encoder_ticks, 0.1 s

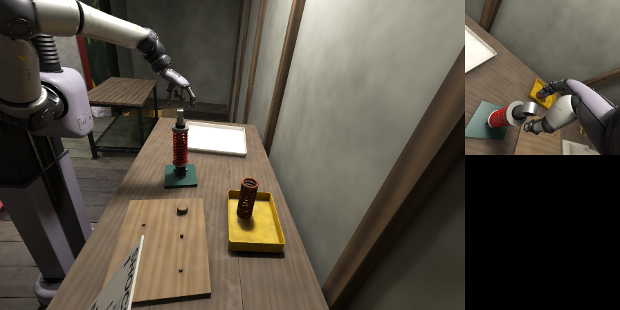R joints 156 26 52 110 -73 -68 82, 461 -40 300, 0 0 -100, 97 -24 0, 60, tips 10 4 105, 20 75 106, 7 78 106, -9 35 52. Torso joints 753. Base. Camera 572 -757 539, 10 86 -50, 99 -5 12
3828,2345,2638,3303,1220,1273,2980,60,10,4,105,20,75,106,7,78,106,-9,35,52,753,0,0,2048

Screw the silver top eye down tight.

3853,2404,2703,3270,1262,1209,2856,66,11,0,104,20,78,105,6,79,105,-9,34,54,754,0,0,2048
